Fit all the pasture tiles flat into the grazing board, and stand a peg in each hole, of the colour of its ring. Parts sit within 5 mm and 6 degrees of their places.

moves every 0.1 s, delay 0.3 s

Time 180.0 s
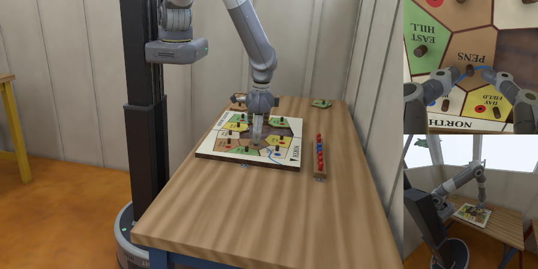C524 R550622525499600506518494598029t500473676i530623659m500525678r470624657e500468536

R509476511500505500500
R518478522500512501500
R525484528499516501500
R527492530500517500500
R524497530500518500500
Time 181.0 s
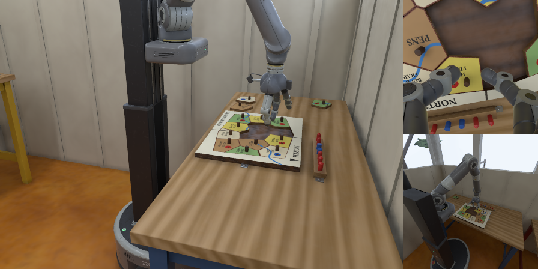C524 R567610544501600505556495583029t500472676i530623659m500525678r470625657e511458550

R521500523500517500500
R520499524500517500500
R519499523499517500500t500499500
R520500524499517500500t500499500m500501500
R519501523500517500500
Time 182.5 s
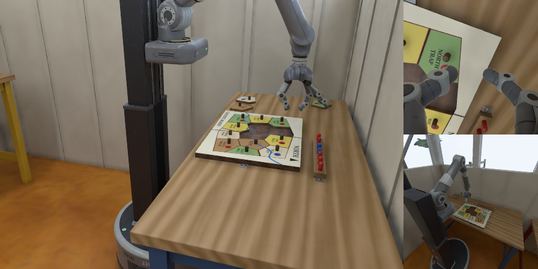C524 R601611583503600501600497496036t500469676i530623659m500529678r470625657e541459583

R519500521500517500500m500501500
R519500523500517500500m500501500
R519501522500517500500t500499500
R518500522500517500500m500501500e509508516
R518500523500517499500t500499500m500501500
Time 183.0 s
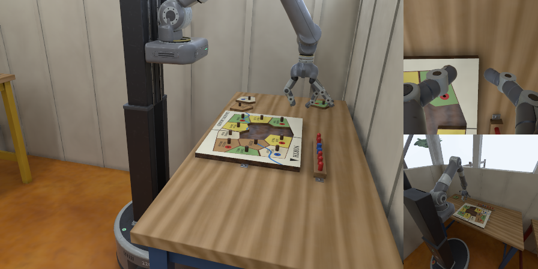C524 R611611594502600500593498462039t500467676i530623659m500530678r470625657e547462595

R519500524500517499500t500499500m500501500
R520499525500517500500t500499500m500501500
R520500524500517500500t500499500m500501500
R520500523500517500500t500499500m500501500
R520500523500517500500t500498500m500501500
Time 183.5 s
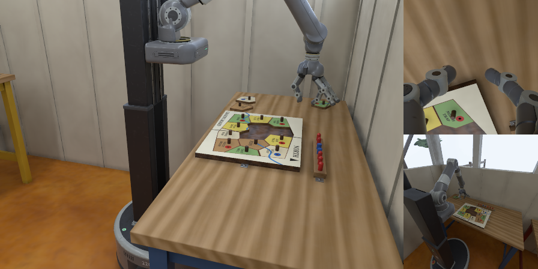C524 R622611607502600499575498433042t500466676i530623659m500532678r470625657e552467605

R522500524500517499500m500501500
R522500525500516499500m500502500
R522499526500516500500t500499500
R522499526500517500500t500499500
R522500526500517500500
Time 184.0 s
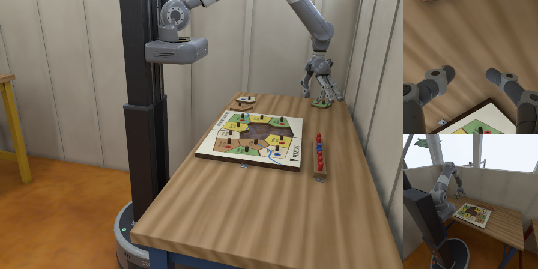C524 R633611620501600498548498412044t500465676i530623659m500533678r470625657e557474617

R522501527500517499500
R522501529500517499500
R523504530500517500500
R525510530500517500500
R522513525500514499500
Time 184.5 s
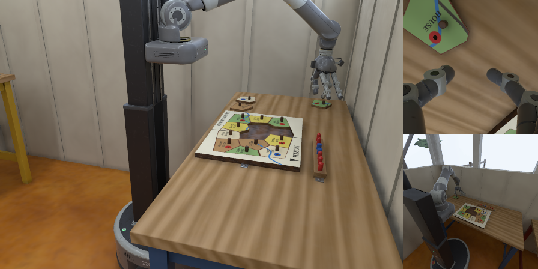C524 R645611634500600498516498401047t500464676i530623659m500534678r470625657e561485628

R515510517501509499500
R508505509501505499500
hold
hold
hold
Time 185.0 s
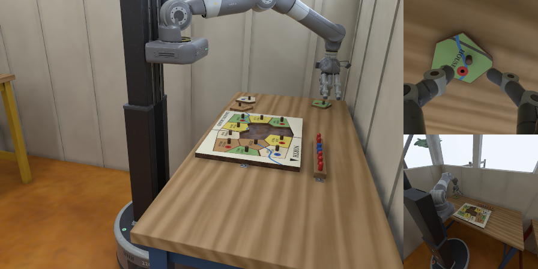C524 R655616647499600498491498400047t500464676i530623659m500534678r470625657e565505636

hold
hold
R501500499
hold
hold
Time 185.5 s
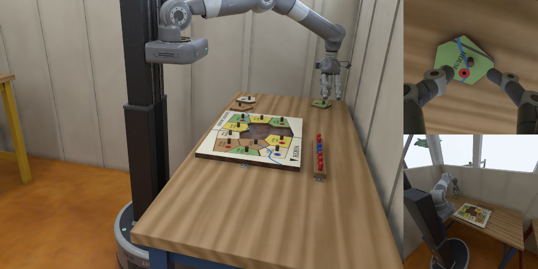C524 R656616648500600498490498401047t500464676i530623659m500534678r470625657e565507636

R500503500
R500506500t500503500i500502498m500497500
R500509500i500501499m500494499r500499501
R500510499500500499500t500503500i500502498m500496500r500500501
R499510499i500502498m500497499
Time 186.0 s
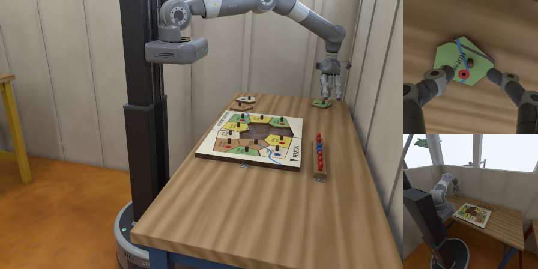C524 R656617647500600498490498401047t500464676i530623659m500534678r470625657e566507636

R499508500t500506499i500500499m500492498r500496504
R500507501t500505500i500503497m500495500r500499500
R501506500t500505500r500501499
R500505500t500504500m500498501
R500505500t500501500i500504496m500499500r500502499
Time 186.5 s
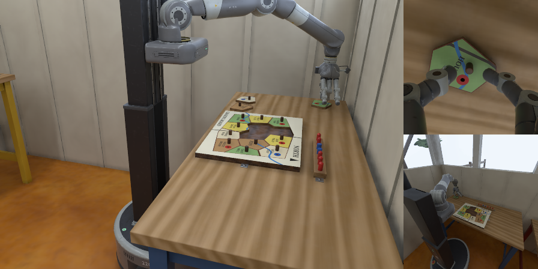C524 R656622647501600498490498401034t500468676i530620661m500526677r470623658e566510636

R500504500t500505499i500502498m500492498r500497503
Rt500501500i500504497m500498500r500499501
R500500500t500505499i500502498m500492498r500498502
Rt500500501i500505496m500503501r500501498
R500500500
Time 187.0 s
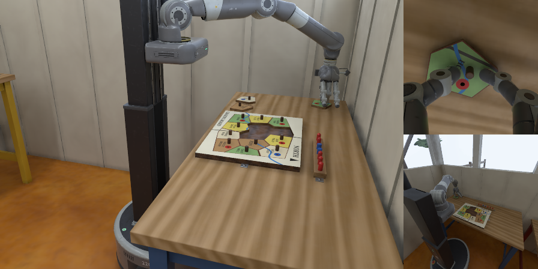C524 R656625647501600498490498401024t500474675i530620661m500521677r470624658e566513636

Rr500502498
Rr500503497
Rr500503497
Rr500505496
R499500500
Rr500505496
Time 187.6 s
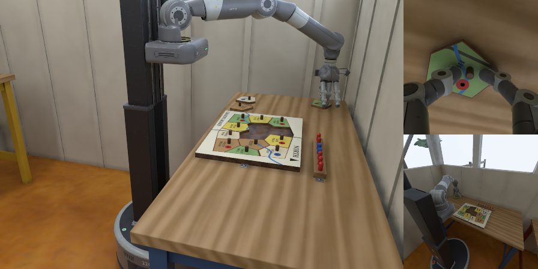C524 R656625647501600498490498401025t500474676i530624657m500523678r470620661e566513636

Rr500504496
Rr500502498
hold
Rt500506500m500496501
hold
Rt500506500m500495500
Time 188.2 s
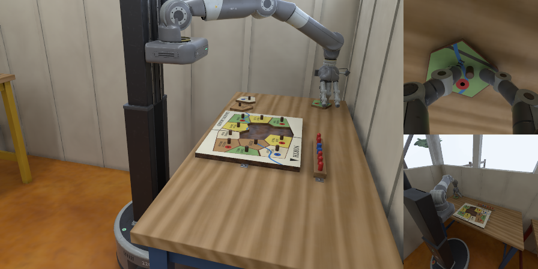C524 R656625647501600498490498401025t500474676i530625657m500523678r470625657e566513636

Rt500506500m500494500
Rt500506500m500494500
Rt500506500m500494500
Rt500501499m500497499
Rt500505498i500498501m500492497r500498502
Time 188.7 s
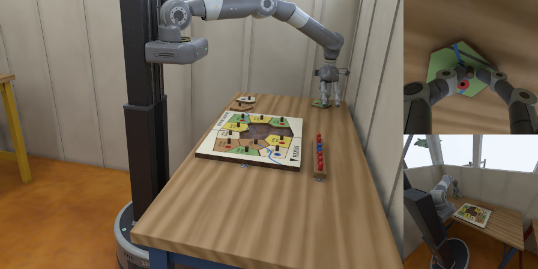C524 R656625647501600498490498401012t500481676i530625657m500517679r470625657e566513636

R500500500t500509496i500494505m500486494r500493506
Rt500512495i500493506m500481492
Rt500512495i500492506m500482492r500493506
Rt500512495i500492506m500482492r500492506
Ri500492506r500492506
Ri500492505r500492506
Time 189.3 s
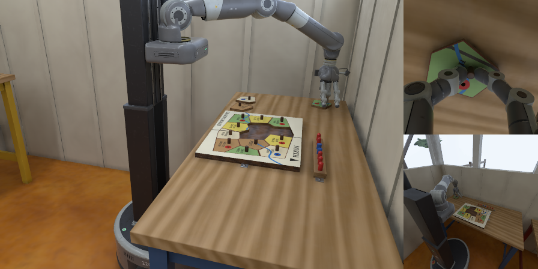C524 R656625647501600498490498401007t500483676i530620661m500514678r470620661e566513636

Ri500492505r500492505
R500494500i500492505
R500483500i500492505r500497502
R496473496500499500500i500492505r500495502
R487469489500496500500
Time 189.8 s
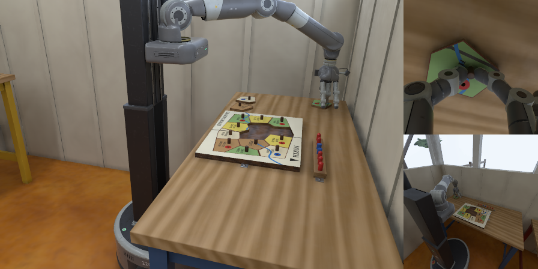C524 R656625647501600498490498401007t500484676i530608669m500514678r470609669e566513636

R479473480499492501500
R474483472499488501500i500499500r500495503
R470493467500485501500r500494503
R468497465500484501500
R467499467500484500500i500498501r500497501e490469477
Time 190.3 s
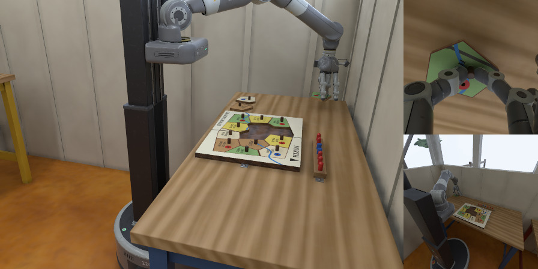C524 R651612643501600498496498400007t500484676i530598675m500514678r470601673e563495635

R468501468499483500500e490473476
R468501468499483501500
R470500469499484501500
R470500470500483501500
R470499471500483501500
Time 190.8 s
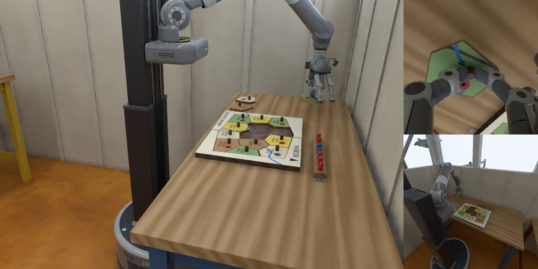C524 R634611625503600498528497404007t500484676i530596676m500514678r470595676e557475623

R471499470499484501500
R471499472500484500500
R471499472500483501500
R470499471500483501500
R471500471500484501500
